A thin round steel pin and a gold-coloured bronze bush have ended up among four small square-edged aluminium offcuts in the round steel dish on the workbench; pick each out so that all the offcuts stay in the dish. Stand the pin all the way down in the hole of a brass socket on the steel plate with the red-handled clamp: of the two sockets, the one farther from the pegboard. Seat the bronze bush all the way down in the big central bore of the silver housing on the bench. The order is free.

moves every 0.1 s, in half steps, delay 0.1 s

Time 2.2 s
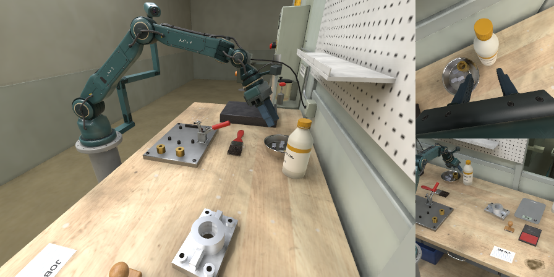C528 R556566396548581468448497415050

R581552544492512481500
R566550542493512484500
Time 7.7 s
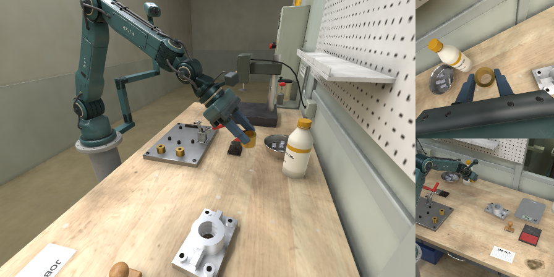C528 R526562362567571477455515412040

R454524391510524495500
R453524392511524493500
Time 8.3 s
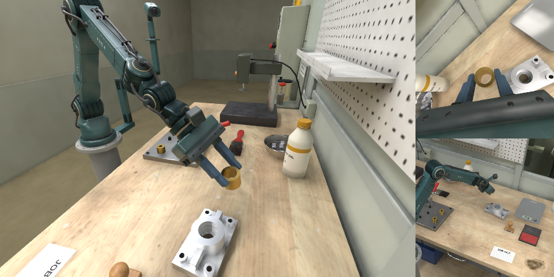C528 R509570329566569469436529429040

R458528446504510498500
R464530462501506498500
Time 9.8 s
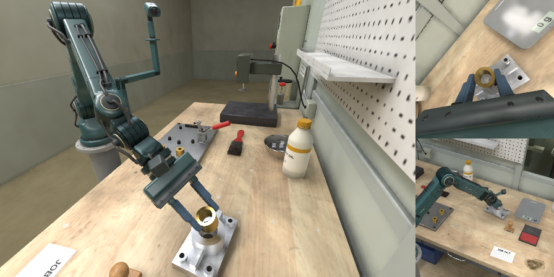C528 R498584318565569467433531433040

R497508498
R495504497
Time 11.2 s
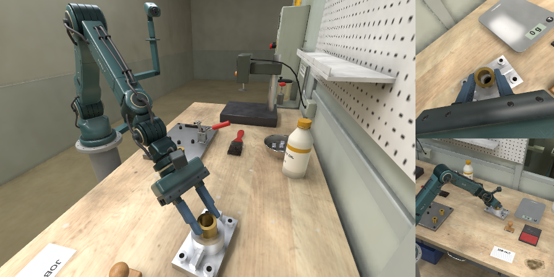C528 R499588318551572453429503429040

R502508504
R501508503
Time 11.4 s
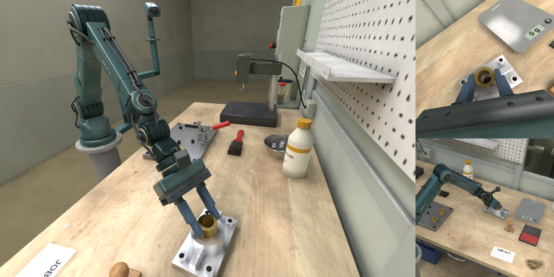C528 R499589318549572451429500429040

hold
hold
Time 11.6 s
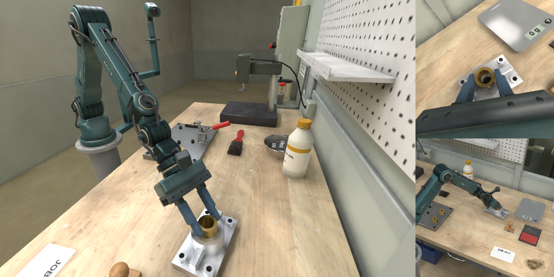C528 R499590318549572451429500429040

hold
R501500503502500501514
R501500503500500500510
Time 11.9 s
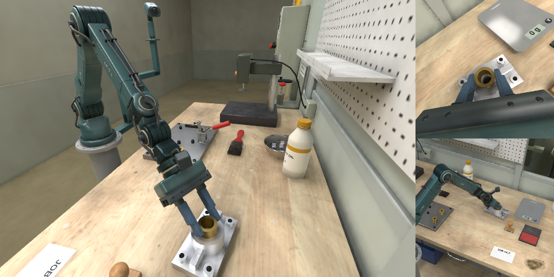C528 R499590318549572451429500429040

R501500503500500500500
hold
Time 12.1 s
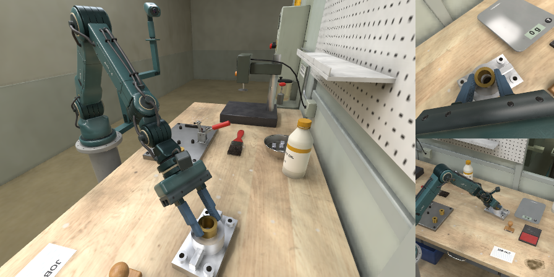C528 R499590318549572451429500429040

hold
hold
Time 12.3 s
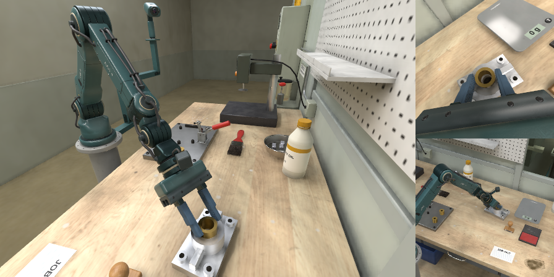C528 R499590318549572451429500429050

hold
hold
R499480497
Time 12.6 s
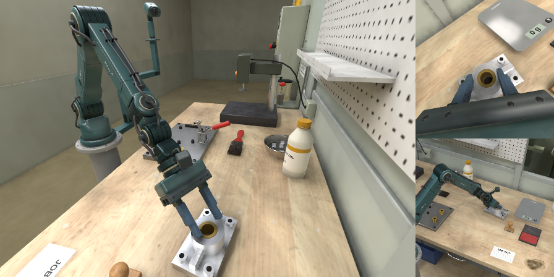C528 R499590318549572451429500429050

R501460498500500500467
R513444510503496502500
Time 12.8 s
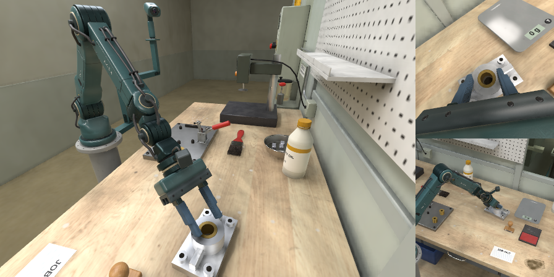C528 R499586318549572451429500429050

R529448529506492506500
R553462555508486510500
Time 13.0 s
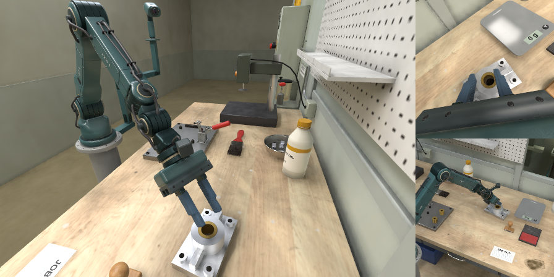C528 R501581320549574454431500428017

R570482577511482513500
R575494592512478514500
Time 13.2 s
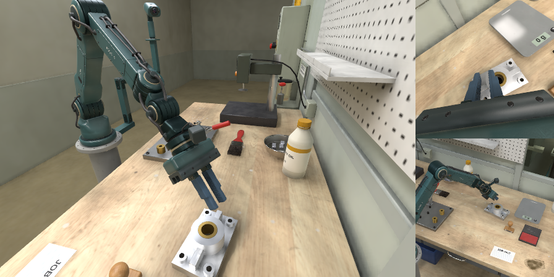C528 R506579325549576457434500425017

R572498597512478514500
R571496599510478515500
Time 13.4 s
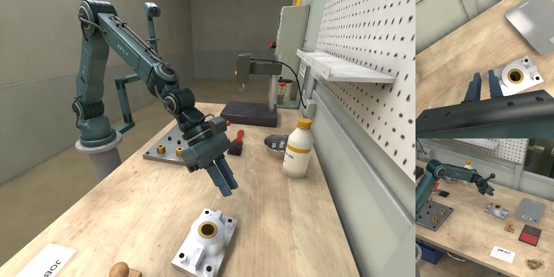C528 R513578334548580464440500420017

R571492599510480515500
R572492602509480512500
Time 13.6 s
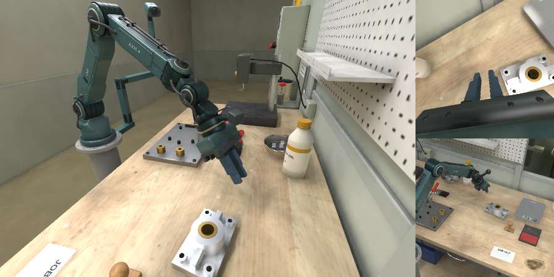C528 R520578344546584470446500416017

R570494601505482510500
R567498601504484509500
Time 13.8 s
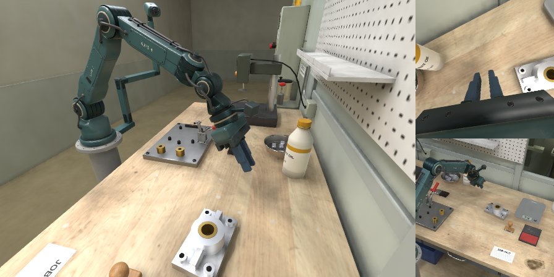C528 R529577357544587476453500412017

R566496603503486507500
R568498604501488503500
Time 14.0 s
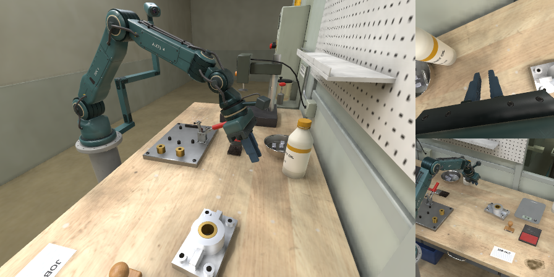C528 R534577364542588479456499410017

R571502603500488500500
R574508603499490497500
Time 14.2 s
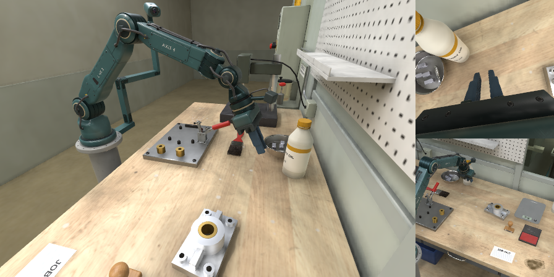C528 R543577377543588481461499408017

R572510597500490496500
R571508596499492495500
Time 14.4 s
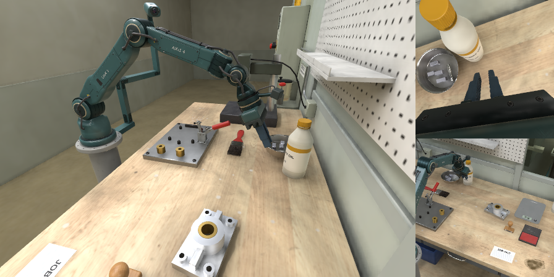C528 R550578387544588482463499407017

R566504589499492495500
R557506583499494495500
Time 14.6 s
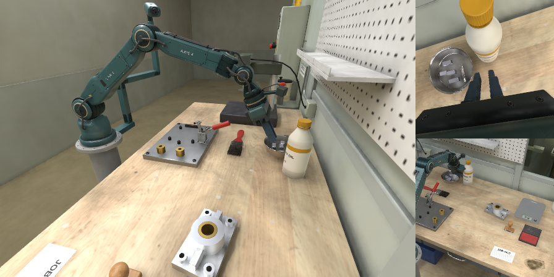C528 R556578396546587483466499406017

R549512574500494496500
R542522551
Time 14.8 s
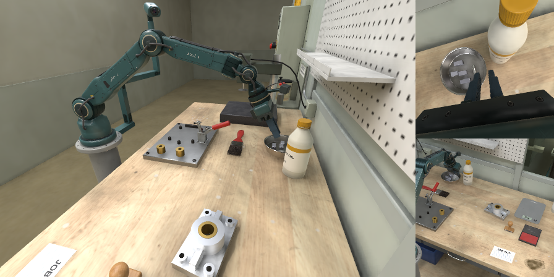C528 R560579401548586483467500406017

R536530529499498497500
R529530510
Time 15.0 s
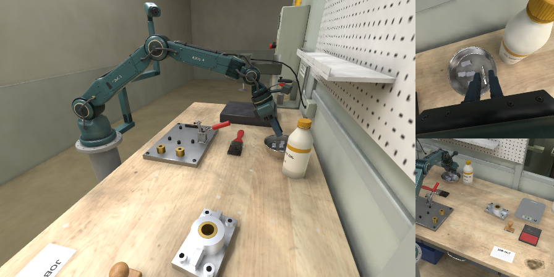C528 R564581406548586484468500405017

R519522504
R512512500
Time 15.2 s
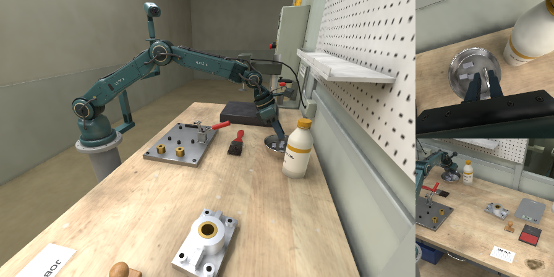C528 R567584407549586484468500405017

hold
hold
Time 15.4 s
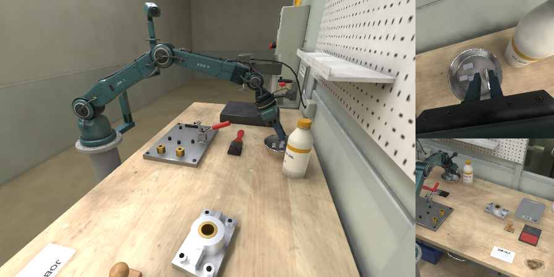C528 R568585407549586484468500405017

hold
R496516500500498500500
R494532499
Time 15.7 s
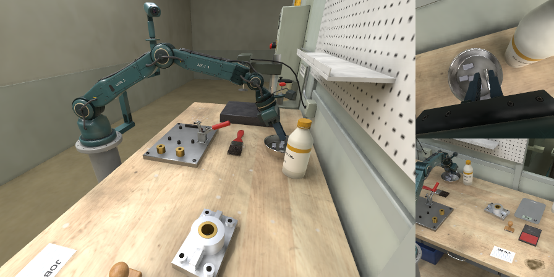C528 R568585407549586484468500405017

R491544499500498500500
R493544500500498500500
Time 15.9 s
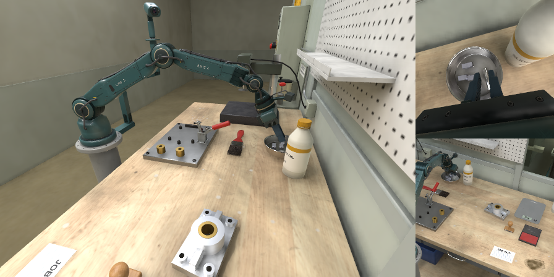C528 R567589407549586484469500405017

R492546502
R495544501500498500500
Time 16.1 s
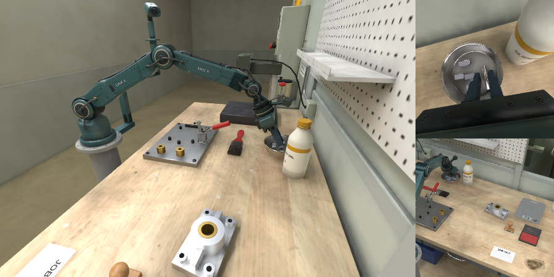C528 R566593407549586484470500405017

R497534501
R498524499
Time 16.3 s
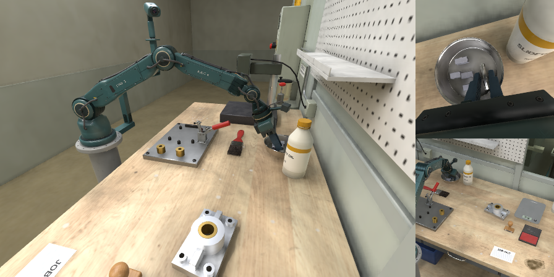C528 R566597407549586485470500404017

hold
R500506500
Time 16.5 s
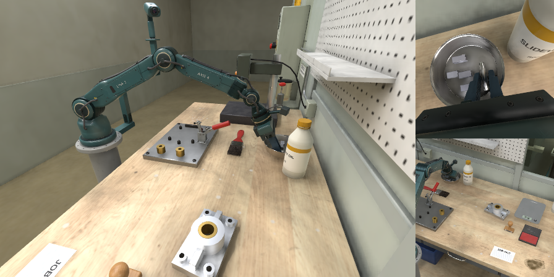C528 R566599407550586485471500404017

hold
R498502499502500501483
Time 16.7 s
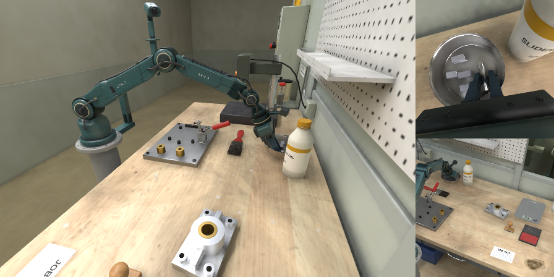C528 R566600407550585485471500404017

hold
hold
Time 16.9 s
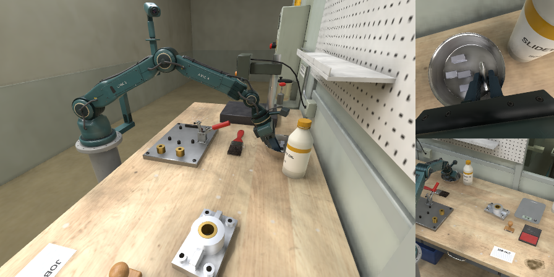C528 R566600407549586485471500404017

hold
hold
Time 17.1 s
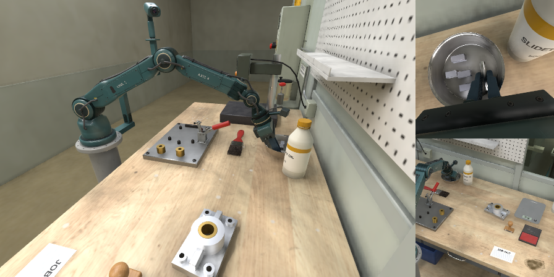C528 R566600407549586485471500404011

hold
R502496501
R502488501
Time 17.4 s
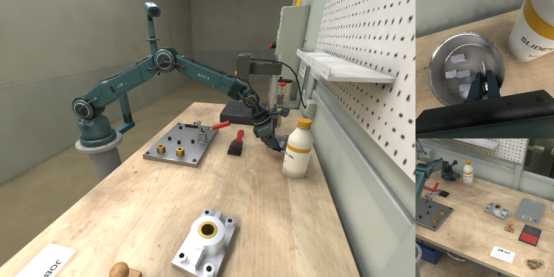C528 R566600407549586485471500404011

R502476501
R502464501
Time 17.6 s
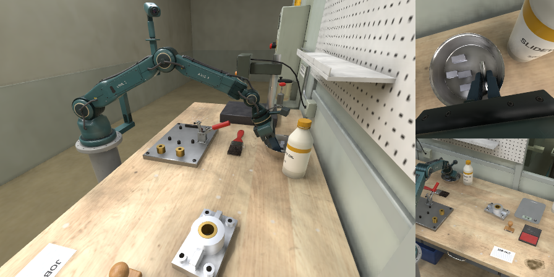C528 R566599407549586485471500404011

R499456502
R496450502
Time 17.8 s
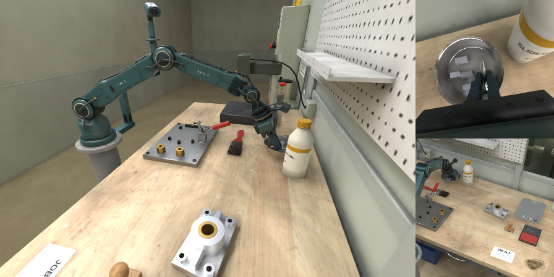C528 R566595407549586485471500404011

R492450502
R492458502
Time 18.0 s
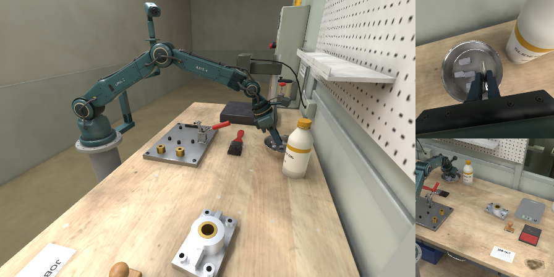C528 R565589407549586485471500404011

R492470502
hold
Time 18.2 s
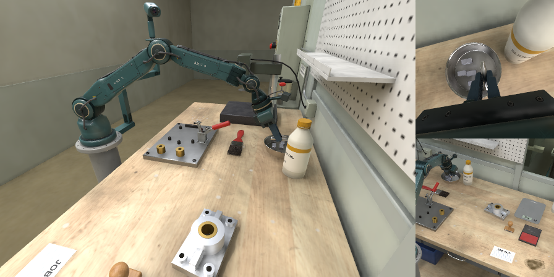C528 R564585408549586485471500404011

hold
hold
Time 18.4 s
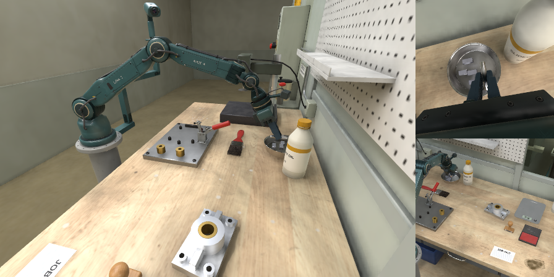C528 R564585408549586485471500404011

hold
R487500499501500505500
R472500497502500513500
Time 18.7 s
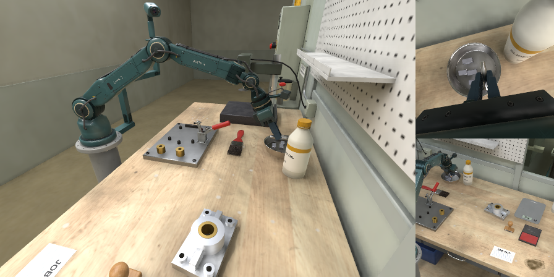C528 R564585408549586485471500404011

R455500494504498521500
R444502492505498526500
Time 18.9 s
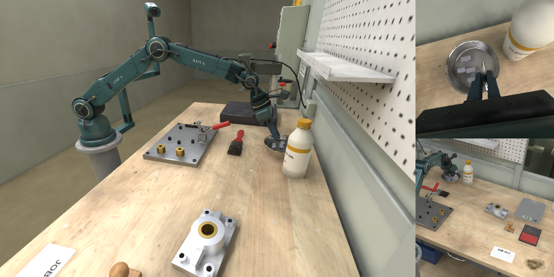C528 R561585407545588486471500404011

R430498488508498533500
R421494488509498536500
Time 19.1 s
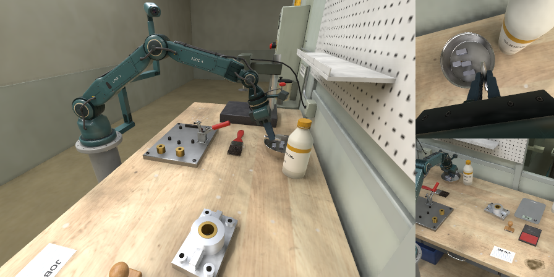C528 R555585407536592488472499404011

R416486489510496538500
R412482491511496539500
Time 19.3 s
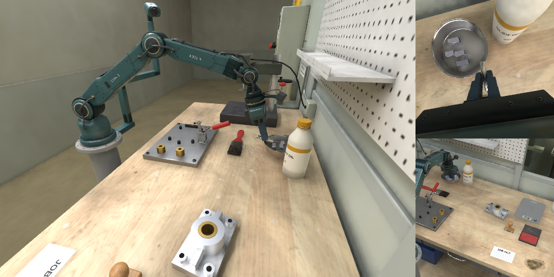C528 R547585405525597491473499404011

R406480490511496539500
R401482487511498539500
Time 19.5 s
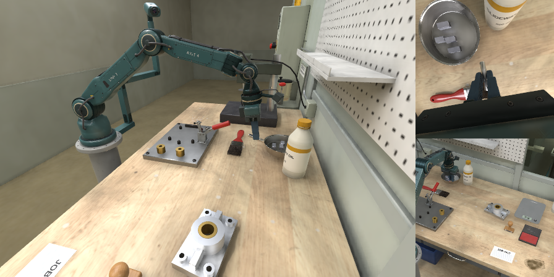C528 R538583405512599496474499403011

R398484488510500541500
R395488488510500541500
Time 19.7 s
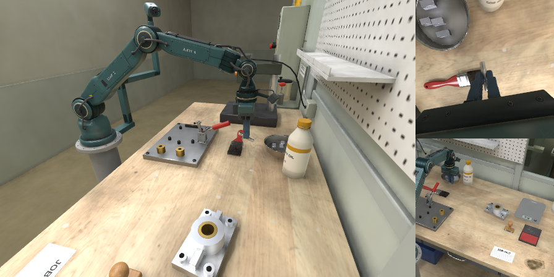C528 R528581403499600499475499403011

R395488488511502539500
R395490488511504539500
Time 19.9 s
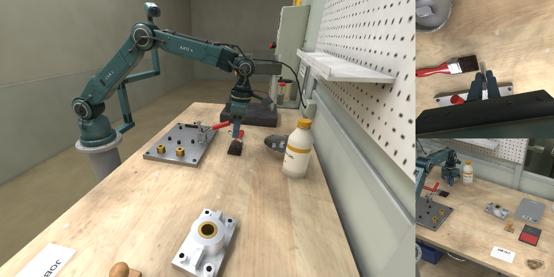C528 R518580402486599503475499403011

R392492486513506540500
R392494486513506540500
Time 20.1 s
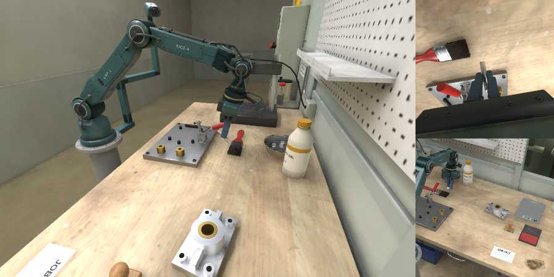C528 R511579401476597506474499403011

R392498486511508539500
R391500491511508539500
